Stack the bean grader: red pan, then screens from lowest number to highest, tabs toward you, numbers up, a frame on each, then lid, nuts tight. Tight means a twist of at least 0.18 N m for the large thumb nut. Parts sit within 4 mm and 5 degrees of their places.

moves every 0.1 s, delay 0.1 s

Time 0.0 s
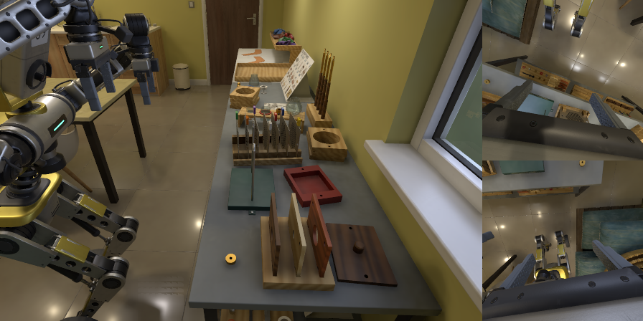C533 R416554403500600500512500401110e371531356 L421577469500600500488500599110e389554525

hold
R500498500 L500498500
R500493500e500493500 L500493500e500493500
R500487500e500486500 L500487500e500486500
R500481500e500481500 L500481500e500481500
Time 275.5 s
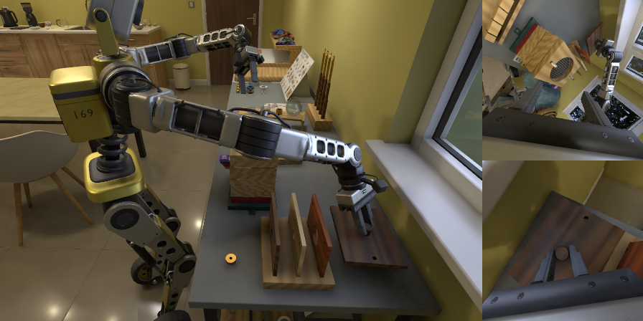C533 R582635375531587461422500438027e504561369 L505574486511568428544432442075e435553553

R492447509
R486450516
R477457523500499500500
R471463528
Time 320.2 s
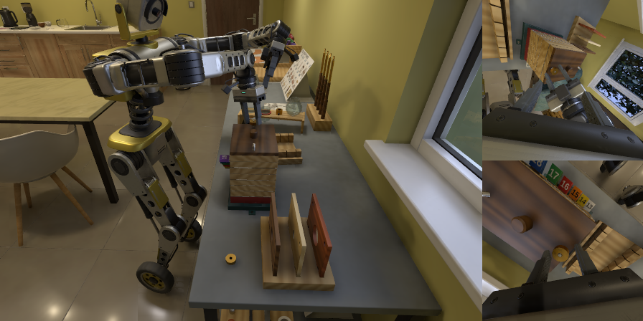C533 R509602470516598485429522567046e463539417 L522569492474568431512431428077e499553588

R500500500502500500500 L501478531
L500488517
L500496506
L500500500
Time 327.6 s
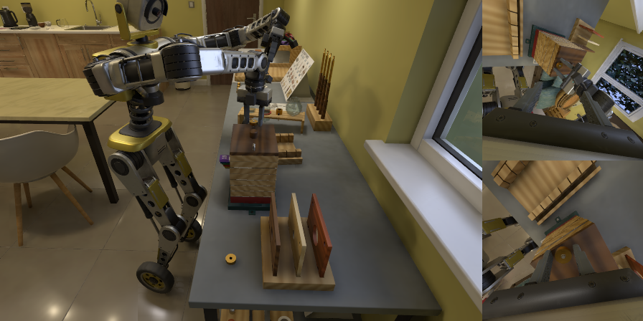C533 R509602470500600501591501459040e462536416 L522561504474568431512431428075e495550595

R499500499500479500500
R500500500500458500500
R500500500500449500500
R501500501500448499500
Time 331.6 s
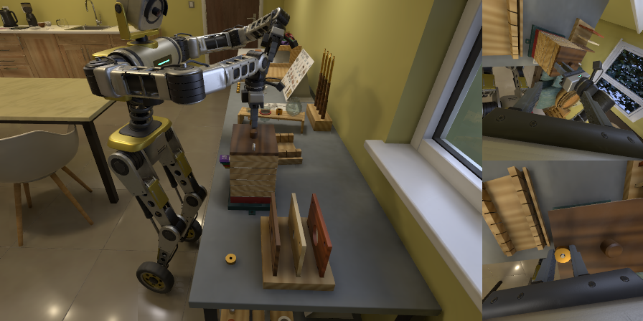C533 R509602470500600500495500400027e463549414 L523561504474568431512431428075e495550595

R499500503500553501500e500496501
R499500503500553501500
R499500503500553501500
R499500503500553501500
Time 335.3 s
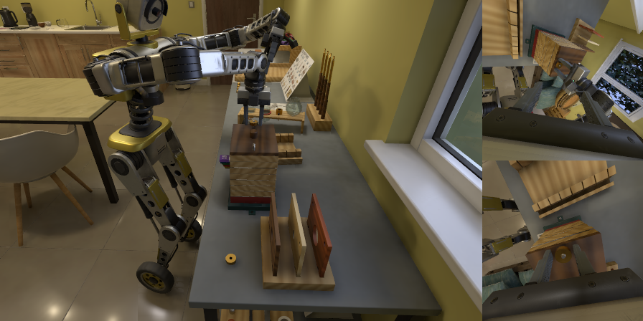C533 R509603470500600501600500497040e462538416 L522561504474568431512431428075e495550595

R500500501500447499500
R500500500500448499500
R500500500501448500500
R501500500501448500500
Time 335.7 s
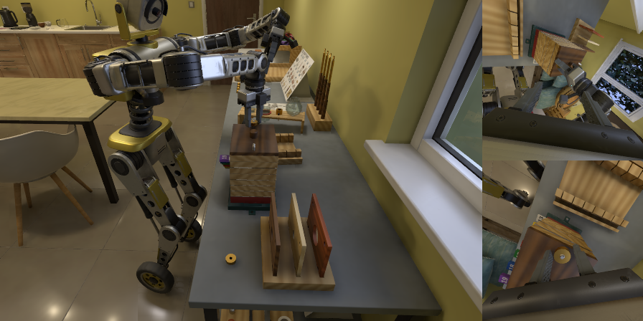C533 R509603470499600501573500569040e462541415 L522561504474568431512431428075e495550595

R500500500500447499500
R500500500500447499500
R500500500501448499500
R500500500501448499500
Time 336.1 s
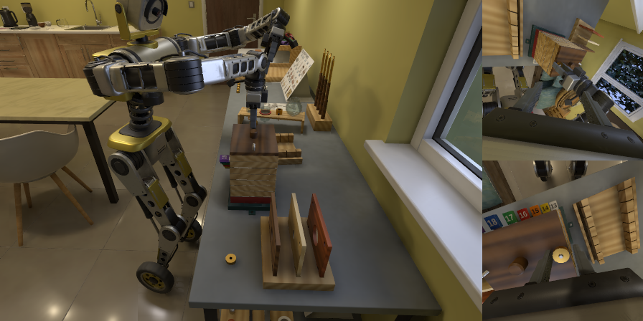C533 R509603470499600501503499600040e463543415 L522561505474568431512431428075e495550595

R500500500500448499500
R500501500500448500500
R500500500500447500500e500501500
R500500500500447499500
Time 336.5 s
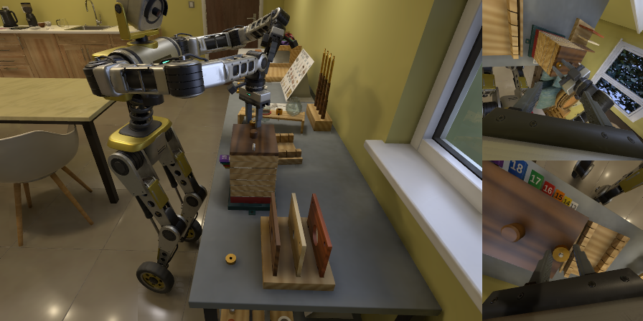C533 R509603470499600501432499573040e463545415 L522561505474568431512431428075e495550595

R500500500501448499500
R500500500501448500500
R500500499500448500500
R500500500500448499500
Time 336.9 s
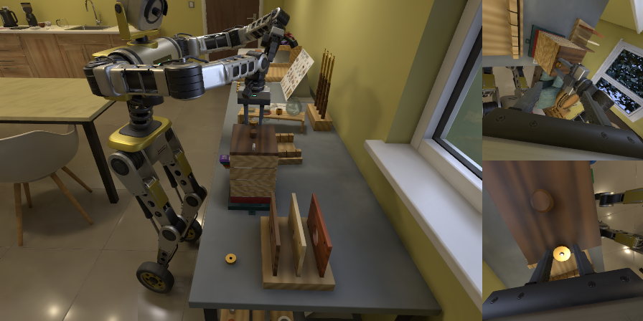C533 R509603470499600501400499503040e463546414 L522561504474568431512431428075e494550595

R500500500500447499500
R500500500500447500500
R500500500500448500500
R500500500501448500500
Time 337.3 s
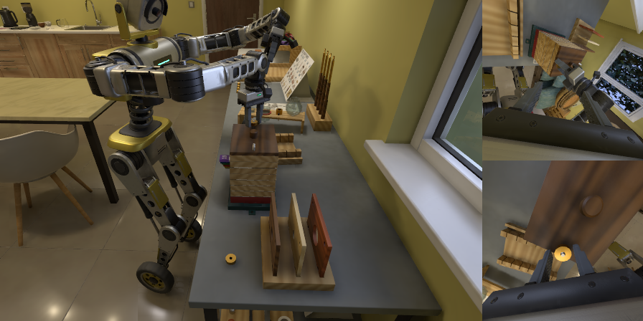C533 R509603470499600501427500431040e463548414 L522561504474568431512431428075e495550595

R500500500501448499500
R500500500500448499500
R500500500500447499500
R500500500500459500500
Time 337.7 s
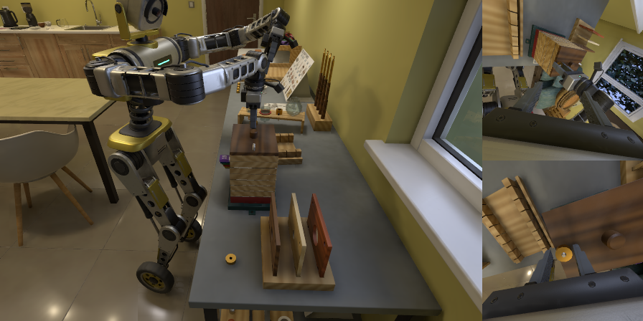C533 R509603470500600501497501400040e463549414 L522561504474568431512431428075e495550595

R500500499500480500500
R500500500
hold
R500500500500501500460
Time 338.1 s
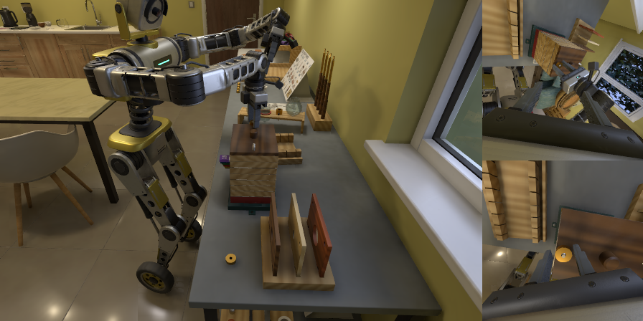C533 R509603470500600501534501406040e463550414 L522561504474568431512431428075e495550595

hold
hold
R499500502
R499500502500511500500
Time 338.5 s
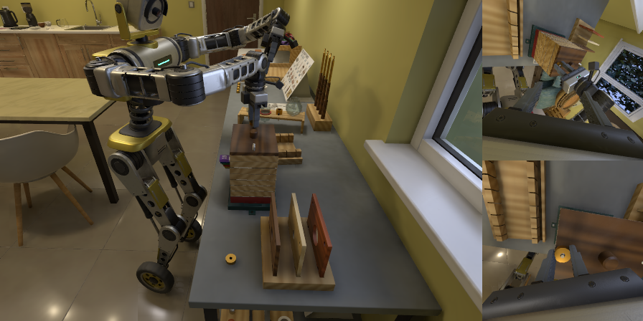C533 R509603470500600501533501406027e463549414 L523561504474568431512431428075e495550595

R499500502500532501500e500495501
R499500502500547501500
R499500502500552501500
R499500502500553501500
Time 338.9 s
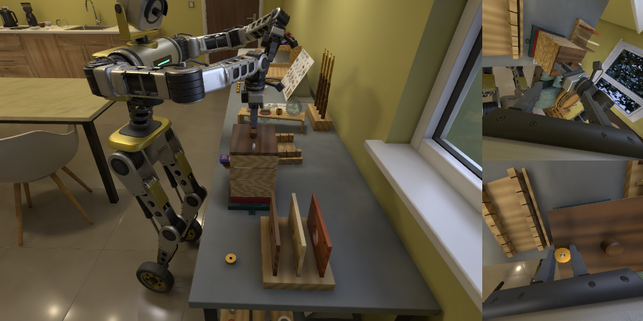C533 R509603470500600501494501400027e463548414 L522561504474568431512431428075e495550595

R499500502500554501500
R499500502500554501500
R499500502500553501500
R499500502500553501500
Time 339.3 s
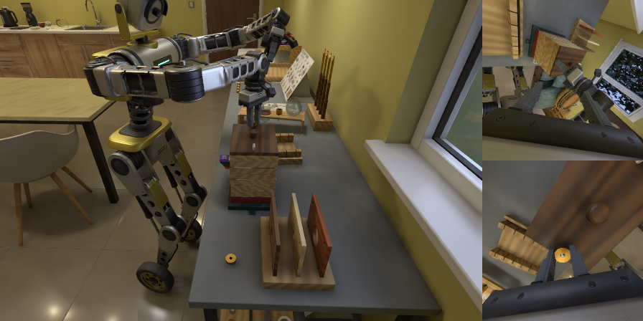C533 R509603470500600501425501434027e463547414 L522561504474568431512431428075e495550595

R499500502501553502500
R499500503501553502500
R499500503500553501500e500494502
R499500503500553501500
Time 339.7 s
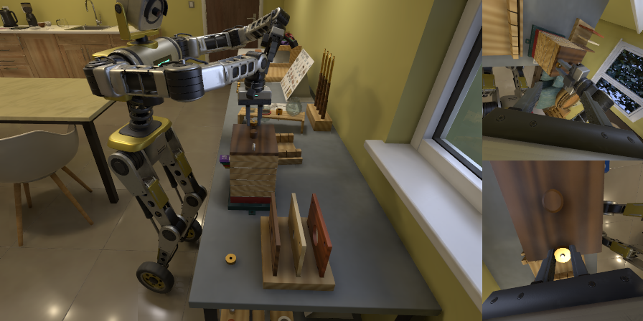C533 R509603470500600501400500507027e463547414 L522561504474568431512431428075e495550595

R499500502500553502500
R500500502500553502500
R500500502501553501500
R500500502501553501500
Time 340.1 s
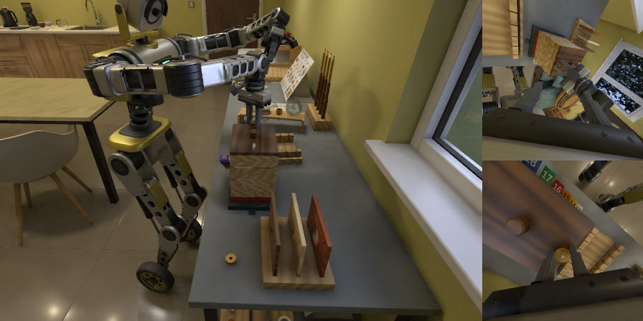C533 R509603470500600500434500575027e463545414 L522561504474568431512431428075e495551595

R500500502501553501500
R500500502500554501500
R500500502500554501500
R500500502501553501500e500492502
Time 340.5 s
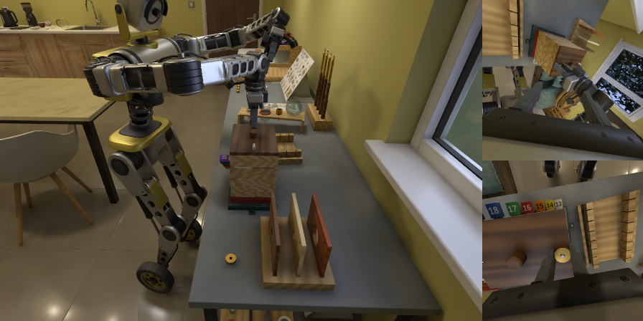C533 R509603470500600500507500600027e463543414 L522561504474568431512431428075e495551595

R500500502500553501500
R500500502500553501500
R499500502500553501500
R499500502500553501500
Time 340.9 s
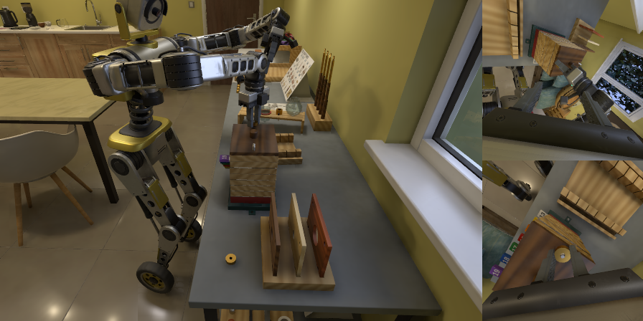C533 R509603470500600501576500566027e462540415 L522561504474568431512431428075e495550595

R499500502500553501500
R500500502500553501500
R499500502500553501500
R499500502501541501500
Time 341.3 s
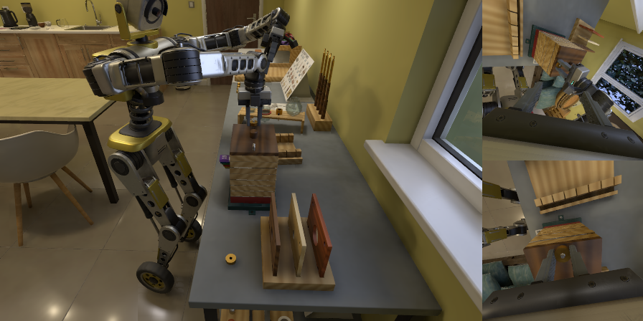C533 R509603470500600500600500493027e462538415 L522561504474568431512431428075e495550595

R499500502501520501500
hold
R499500502501501501500
hold
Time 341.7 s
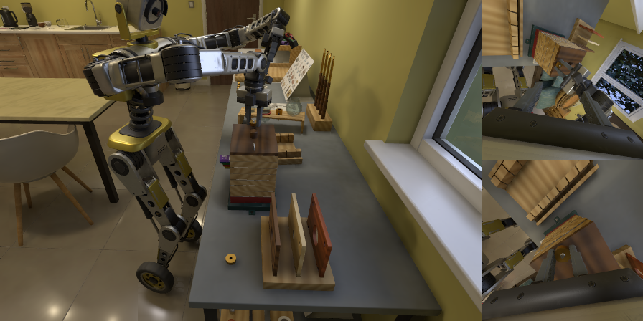C533 R509603470501600500590500457027e462537416 L523561504474568431512431428075e495550595

hold
R499500502501500501514
R499500502501500501513
hold
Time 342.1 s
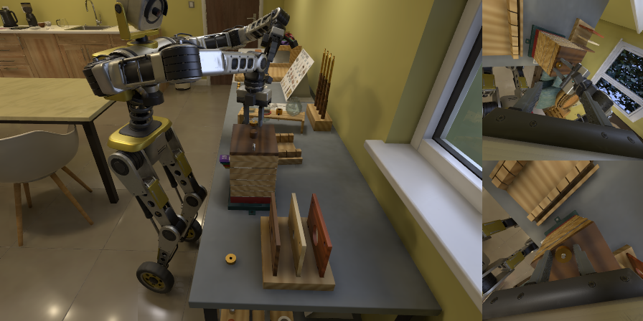C533 R509603470500600501590500457041e462537416 L522561505474568431512431428075e495550595

hold
R500500499500488500500 L500500499
R500500499500468500500
R500500500500453500500 L500500500
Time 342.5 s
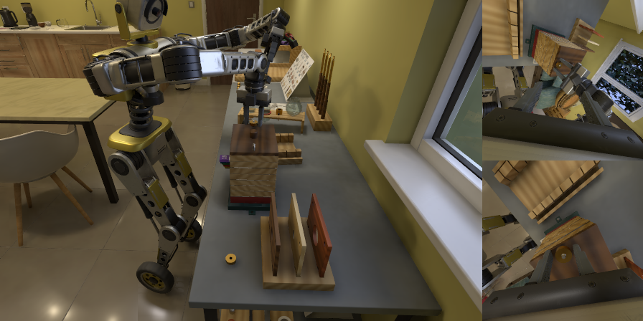C533 R509603470500600501595501469040e462537416 L522561504474568431512431428075e495550595

R500500501500448500500
R500500501500447499500
R500500500501448499500
R500500499501448500500
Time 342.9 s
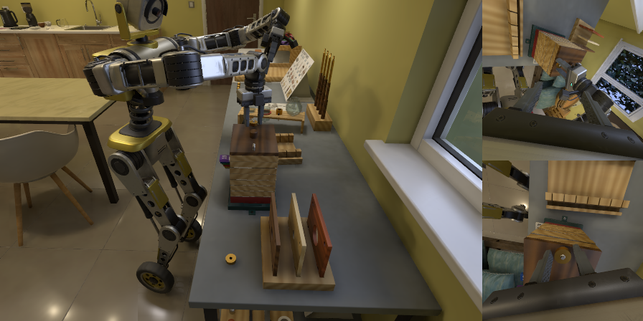C533 R509603470500600501590500544040e462540415 L522561504474568431512431428075e495550595

R501500500500448499500
R501500500500447499500
R500500500500447499500
R500500500500448500500
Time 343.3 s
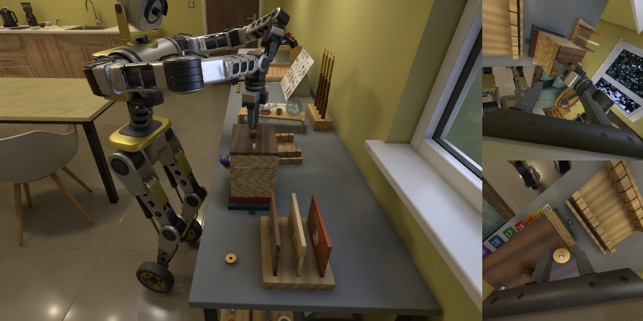C533 R509603470499600501532499595040e463543415 L522561504474568431512431428075e495550595

R500500500500448500500
R500500500501448499500e499501498
R499500500501448499500
R500500500500448500500 L500500500
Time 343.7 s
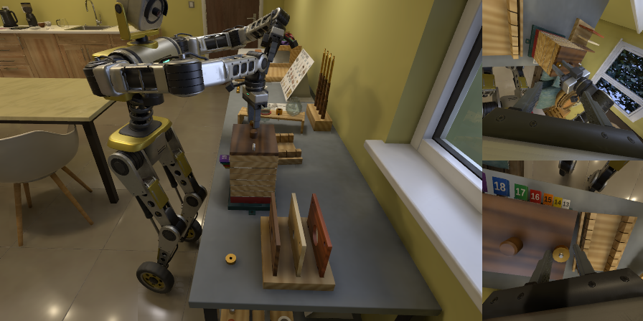C533 R509603470500600501456499590040e463544415 L523561504474568431512431428075e495550595

R500500501500447500500
R500500501501447499500
R500500500501448499500
R500500499500448499500
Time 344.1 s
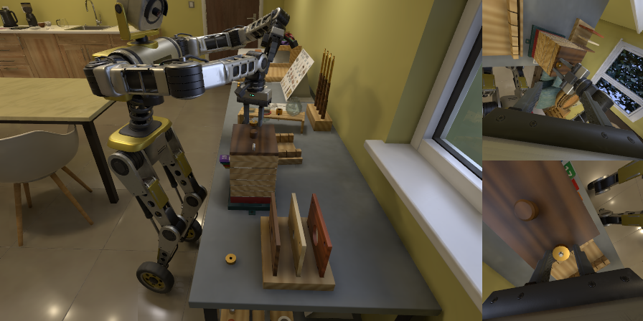C533 R509603471500600501405499532040e463546414 L523561504474568431512431428075e495550595

R500500500500448500500
R500500500500448500500
R500500500500447499500
R500500500500447499500
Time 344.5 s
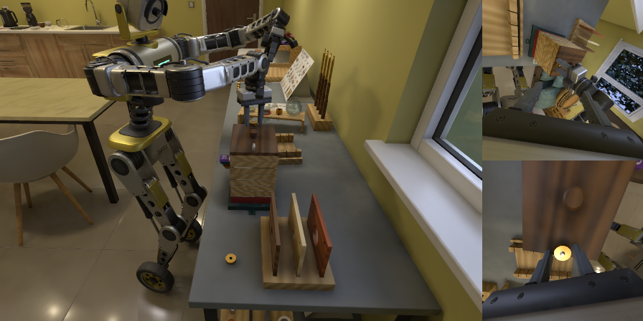C533 R509603470499600501410500456040e463547414 L523561504474568431512431428075e495550595

R500500500500448500500
R500500501501448500500
R500500501501448500500
R500500500500448499500
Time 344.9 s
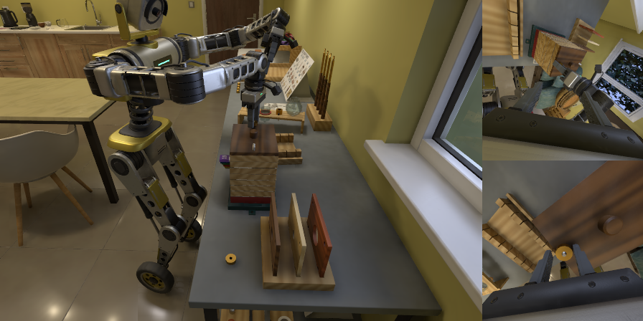C533 R509603471499600501467501405040e463549414 L523561504474568431512431428075e495550595

R500500500500447499500
R500500500500459500500
R501500500500480500500
hold
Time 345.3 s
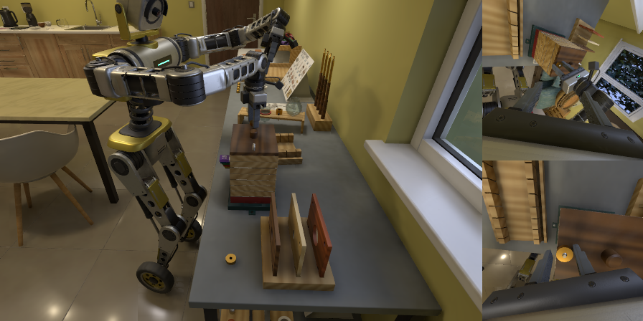C533 R509603470499600501532501405040e463550414 L523561504474568431512431428075e495550595

R500500500
R500500500500501500460
Re499496499
R500500500500500500500
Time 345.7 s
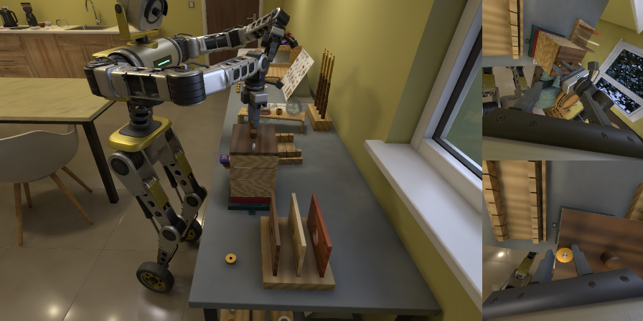C533 R509603470500600500532501405027e463550414 L523561504474568431512431428075e495550595

hold
R498500503501511500500
R498500503500532501500
R498500503500547501500
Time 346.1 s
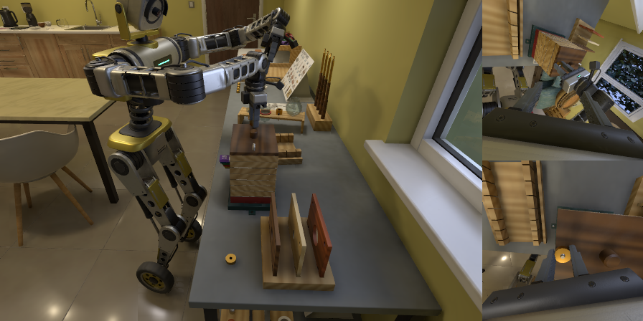C533 R509603470500600501520501402027e463549414 L523561504474568431512431428075e495550595

R498500503500552501500
R498500503500553501500
R498500504500553501500
R498500504500553501500
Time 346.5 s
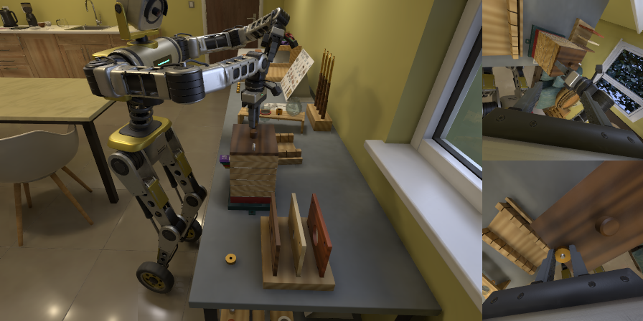C533 R509603469500600501447500415027e463548414 L523561504474568431512431428075e495550595

R498500504500553501500
R499500504500553501500
R499500505500552501500e501496503
R499500505501552501500e501494503
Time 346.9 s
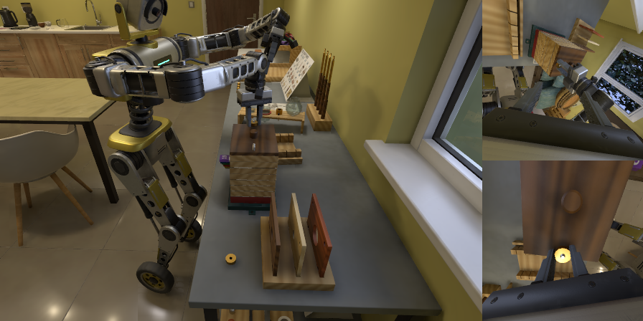C533 R509603469500600500402500478027e463547414 L522561504474568431512431428075e495550595

R499500505501553501500
R500500505501553501500
R500500505501553501500
R500500505501553501500
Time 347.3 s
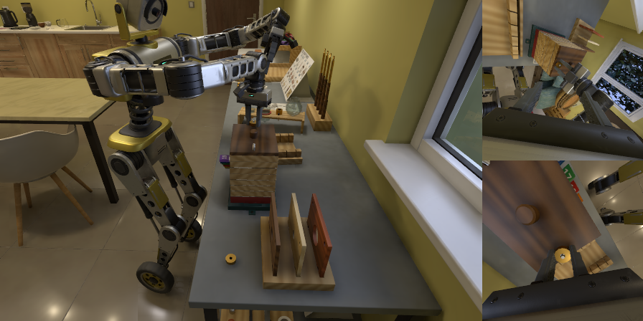C533 R509603469500600500415500553027e463545414 L522561504474568431512431428075e495550595

R500500505501553501500
R501500505501553501500
R501500504501553501500
R501500504501553500500
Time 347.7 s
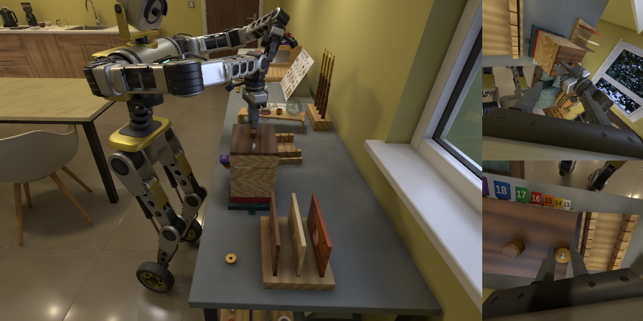C533 R509603470499600500478500597027e463544414 L522561504474568431512431428075e495550595

R501500504501553500500
R501500504501553500500e500493502
R501500503501552500500e500493502
R501500503500552501500
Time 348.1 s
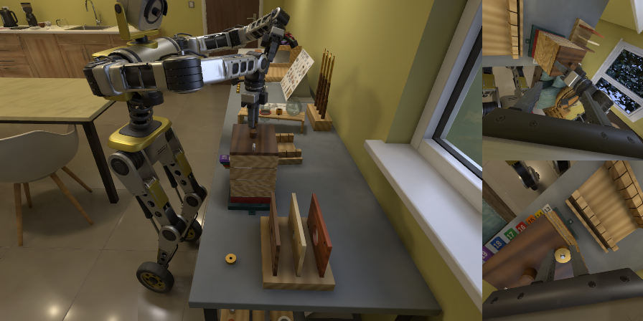C533 R509603470500600500553500585027e463542415 L522561504474568431512431428075e495550595

R501500503500553501500
R500500502500554501500 L500500500
R500500502500553501500
R500500502500553501500
